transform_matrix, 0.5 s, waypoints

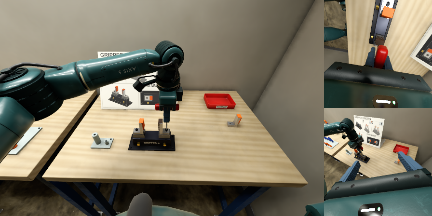R 263 -337 382, 82 36 -45, 45 -89 10, 110. L 451 -72 153, 1 0 -100, 99 -15 1, 17. Base. Head -8 39. Camera 114 -11 469, 77 -10 -63, -13 -99 0
right matrix: 0.362 0.445 0.819 0.263 0.279 -0.890 0.360 -0.337 0.889 0.098 -0.447 0.382; gripper: 0.110
left matrix: 0.146 0.989 0.008 0.451 0.989 -0.146 0.002 -0.072 0.003 0.007 -1.000 0.153; gripper: 0.017
base: 0.000 0.000 0.000
head: -0.132 0.681

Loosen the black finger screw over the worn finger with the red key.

right matrix: 0.363 0.445 0.819 0.263 0.279 -0.890 0.361 -0.337 0.889 0.098 -0.447 0.382
left matrix: 0.716 0.698 0.006 0.452 0.698 -0.716 -0.002 -0.072 0.003 0.006 -1.000 0.161; gripper: 0.000
base: 0.001 0.000 -0.001
head: -0.134 0.679
